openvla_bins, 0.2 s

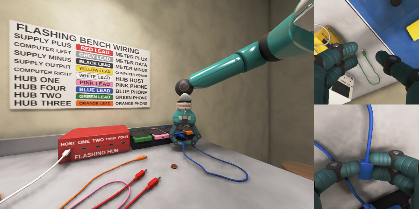R 108 168 425, 0 100 0, -99 -1 15, 10, tips 0 -16 129, 12 11 130, -12 12 131. L -475 -46 -231, -20 98 7, -32 0 -95, 24, tips 0 21 146, 12 -20 147, -12 -20 147. Base. Head -45 0. Camera 188, 0 -100 0

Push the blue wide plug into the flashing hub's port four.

128 125 126 128 124 128 0 128 128 128 128 128 128 128 128 128 128 128 128 128 128 128 48 128 128 128 128 128 128 128 128 128 128 128 128 128 128
